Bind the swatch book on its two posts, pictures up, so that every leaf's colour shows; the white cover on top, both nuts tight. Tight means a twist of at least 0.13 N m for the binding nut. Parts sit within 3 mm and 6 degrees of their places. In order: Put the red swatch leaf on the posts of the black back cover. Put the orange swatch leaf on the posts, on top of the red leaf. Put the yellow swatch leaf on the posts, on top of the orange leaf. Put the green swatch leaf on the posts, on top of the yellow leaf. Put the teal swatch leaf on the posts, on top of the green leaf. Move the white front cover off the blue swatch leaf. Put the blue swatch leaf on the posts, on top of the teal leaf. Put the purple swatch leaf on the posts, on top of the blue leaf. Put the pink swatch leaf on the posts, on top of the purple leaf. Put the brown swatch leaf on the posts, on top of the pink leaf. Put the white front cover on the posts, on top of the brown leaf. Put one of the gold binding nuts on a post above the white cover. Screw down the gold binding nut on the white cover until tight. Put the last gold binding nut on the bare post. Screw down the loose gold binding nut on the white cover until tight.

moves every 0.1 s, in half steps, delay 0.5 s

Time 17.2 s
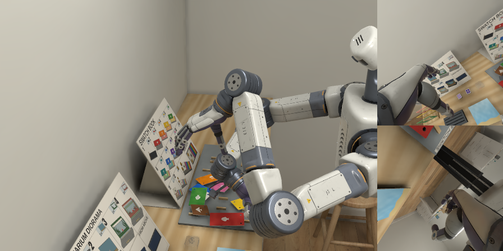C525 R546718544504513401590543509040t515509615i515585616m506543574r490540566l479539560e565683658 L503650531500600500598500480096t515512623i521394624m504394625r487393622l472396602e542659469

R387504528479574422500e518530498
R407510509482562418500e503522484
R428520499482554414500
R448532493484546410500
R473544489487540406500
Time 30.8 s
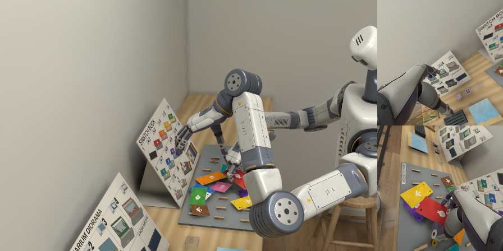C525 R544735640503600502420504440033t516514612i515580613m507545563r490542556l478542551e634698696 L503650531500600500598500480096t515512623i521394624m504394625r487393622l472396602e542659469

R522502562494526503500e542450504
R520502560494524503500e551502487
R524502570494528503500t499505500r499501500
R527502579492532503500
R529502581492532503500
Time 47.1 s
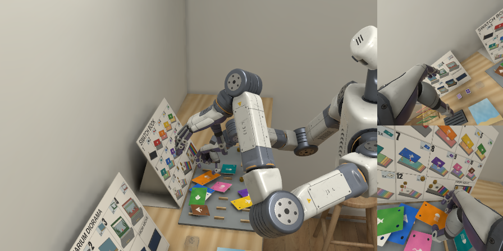C525 R512739656487598487430501571039t515509615i515584616m506544575r490540566l479539559e610718672 L503650531500600500598500480096t515512623i521394624m504394625r487393622l472396602e542659469

R500534500
R500526498
R500518498
R500512498
R500506500
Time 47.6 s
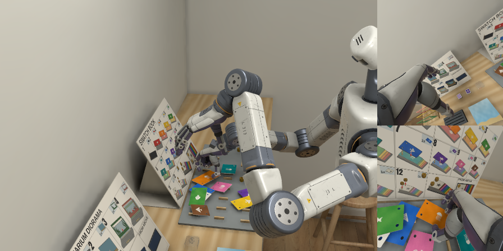C525 R511745656488598487429501571039t515509615i515584616m506544575r490540566l479539559e612720671 L503650531500600500598500480096t515512623i521394624m504394625r487393622l472396602e542659469

hold
Rt500503497i500496493
Rt500503499i500498500m500500499
Rt500506499i500495500m500500498r500500499l500500499
R500500500t500508500i500493502m501500497r500500497l500500497
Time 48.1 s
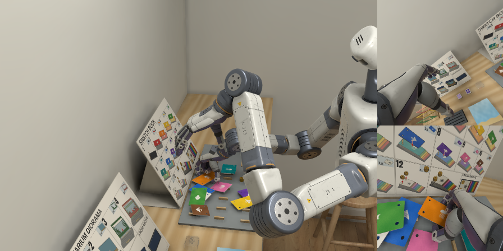C525 R511749655487598487430501571039t515509615i515584616m506544575r490540566l479539559e613721670 L503650531500600500598500480096t515512623i521394624m504394625r487393622l472396602e542659469

Rt500508499i501491499m501500497
R500492500i501494499m500500497r500500497
R500482500m500500497r500500497l501501498
R500472500i500498499m500500497l501501498
R500468500t500501499m500500497r500500497l501501498
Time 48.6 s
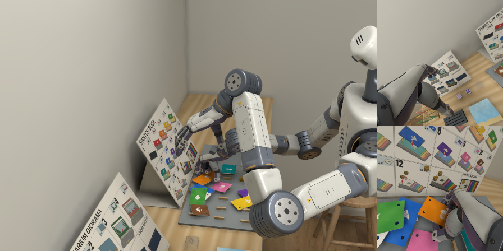C525 R511749655487598487430501571033t515514613i515580615m506544573r490540565l479539558e613721670 L503650531500600500598500480096t515512623i521394624m504394625r487393622l472396602e542659469

R500468502i500499499m500500497r500500497l500500498
R500472502i500500499m500500497l500500498
R500480502t500500499i500500498m500500497r500501497l500500498
R500486500t501494497i500506496m500500508r500500507l500499506
Rt500495499i499505500
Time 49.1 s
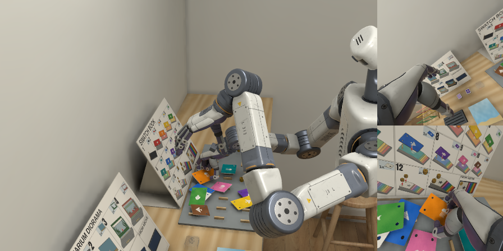C525 R511745655487598487430500571024t515520612i516574614m506544568r490540560l479540555e612720670 L503650531500600500598500480096t515512623i521394624m504394625r487393622l472396602e542659469

Rt500494499i499506500
Rt500498499i500502499
hold
hold
hold
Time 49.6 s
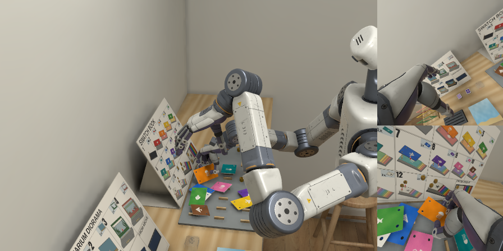C525 R511740656487598487430500571029t516516610i516578610m506543572r491540564l479539558e611719671 L503650531500600500598500480096t515512623i521394624m504394625r487393622l472396602e542659469

R502490500
R508480505500498500500
R523474516502492500500
R543476532502484500500
R565484552504476500500
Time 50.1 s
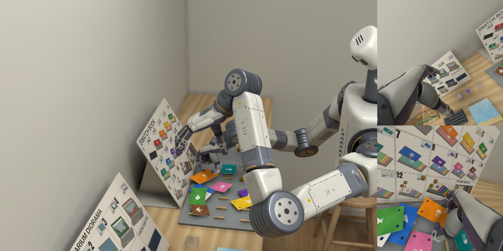C525 R511740656487598487430501571032t516514609i516580610m506544574r490540566l479539559e611719671 L503650531500600500598500480096t515512623i521394624m504394625r487393622l472396602e542659469

R582490566504470500500e603456578
R594498573504468498500
R598500573504466498500
R596502569504464500500
R592500569504464500500
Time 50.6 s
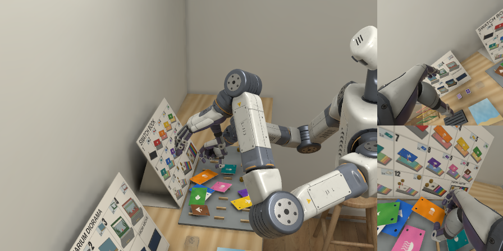C525 R519735661488599487423499564032t516514609i516580609m506544574r490540566l479539559e619716678 L503650531500600500598500480096t515512623i521394624m504394625r487393622l472396602e542659469

R584500564502468500500
R575500557502470500500e589420518
R568502551502474498500e575464495
R560504546502478498500e564488484
R550506541502482498500
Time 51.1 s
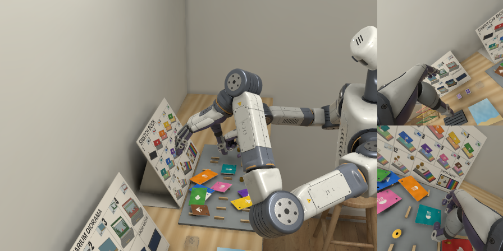C525 R543735679492599489408497539032t516514609i516580609m506544574r490540566l479539559e650696696 L503650531500600500598500480096t515512623i521394624m504394625r487393622l472396602e542659469

R539510534502486500500
R524514520500490500500
R515518511
R507514507
R504512502
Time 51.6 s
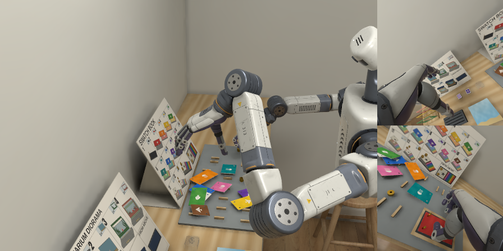C525 R559736691495599489402497518032t516514609i516580609m506544574r490540566l479539559e668685697 L503650531500600500598500480096t515512623i521394624m504394625r487393622l472396602e542659469

hold
R500502500502498500500
hold
hold
hold
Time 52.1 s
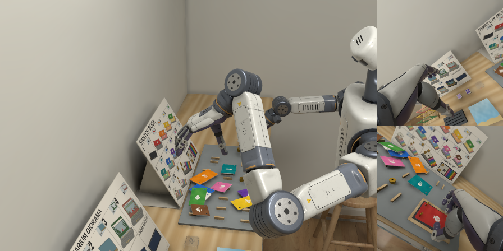C525 R563739695495599489401497514032t516514609i516580609m506544574r490540566l479539559e671686695 L503650531500600500598500480096t515512623i521394624m504394625r487393622l472396602e542659469

Rt500499501i500501502
Rt501495507i499506509
Rt502487513i499516514
Rt498480513i500522511
Rt499480507i501518504
Rt499487502i501506501
Rt501493500
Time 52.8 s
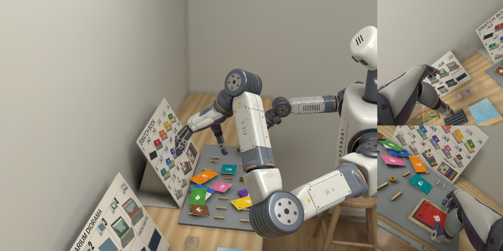C525 R563739695495599490401497513035t516513611i515582613m506544574r490540566l479539559e671686695 L503650531500600500598500480096t515512623i521394624m504394625r487393622l472396602e542659469

Rt500498500i500500501
Rt499499500i500502500
hold
R498498500t500510501i500495501
R496490498500502500500t500513501i500489501
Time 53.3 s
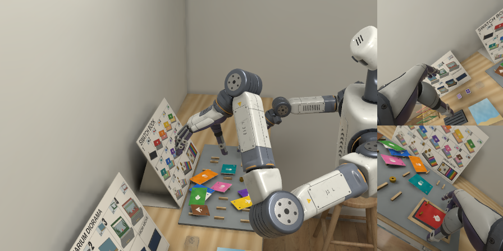C525 R563739695495599490401497513070t516489623i515604624m506544574r490540566l479539559e671686695 L503650531500600500598500480096t515512623i521394624m504394625r487393622l472396602e542659469

R491482493498504500500t500514501i500484501
R474480481498510500500i500488500
R453484465498516500500i500494500
R436492454500522500500t500503498i500497500
R426498449498526500500t500499500i500495500
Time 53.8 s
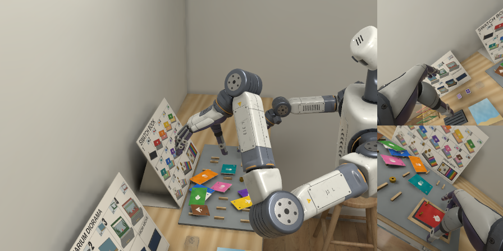C525 R562739694495599490401497513062t515494624i515599625m506544574r490540566l479539559e671686695 L503650531500600500598500480096t515512623i521394624m504394625r487393622l472396602e542659469

R421500446498528500500t500505500i500491500m500500498r500500498l500500498
R417500442498530500500t500502500i500501500m500500501r500500501l500500501
R412500434498532502500m500500501l500500501
R406498429496534502500m500500501
R404498431496534500500
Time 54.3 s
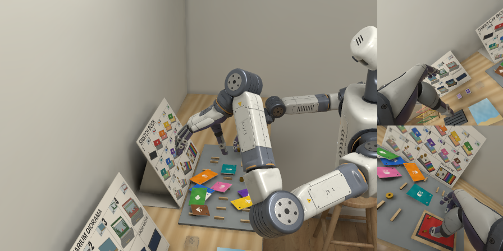C525 R551736686494599489404497527045t515505624i515586625m506544574r490540566l479539559e659687699 L503650531500600500598500480096t515512623i521394624m504394625r487393622l472396602e542659469

R406498435498532500500
R415498442498528500500
R428498451498524502500
R445502463498520502500
R460508472498514500500
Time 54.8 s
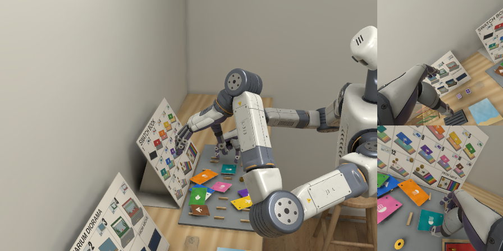C525 R529736671491599488415499553043t515507624i515587625m506544574r490540566l479539560e632708689 L503650531500600500598500480096t515512623i521394624m504394625r487393622l472396602e542659469

R474512481500510500500
R481512488500506500500
R491512493
R496508496
hold
